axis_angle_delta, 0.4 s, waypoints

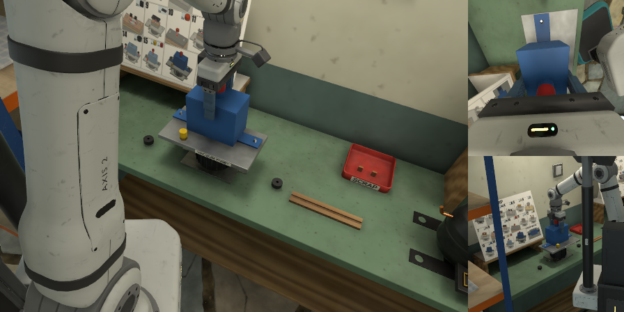R 252 410 181, 0 0 -100, -49 -87 0, 74. Base. Camera 206 -188 648, 11 68 -72, 99 -8 8

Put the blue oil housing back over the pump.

position: 0.0 0.0 -0.4; rotation: 0.83 -0.55 0.02 0.1; gripper: 6.4
base: 0.0 0.0 0.0
